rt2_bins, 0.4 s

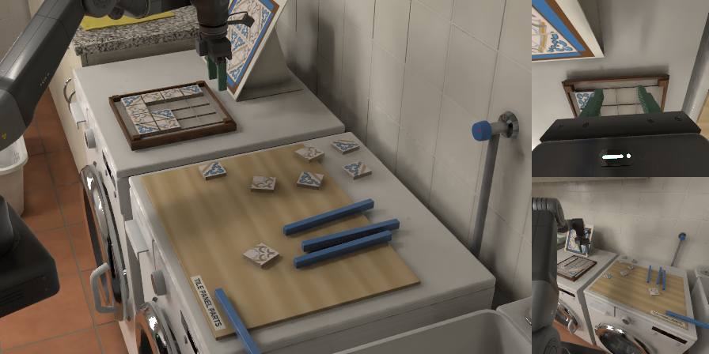R 763 239 89, 2 0 -100, -24 -97 0, 62. Base. Camera -176 -1273 928, 49 69 -54, 81 -59 -1

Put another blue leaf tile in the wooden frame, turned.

0 142 52 129 127 122 133 111 128 128 128
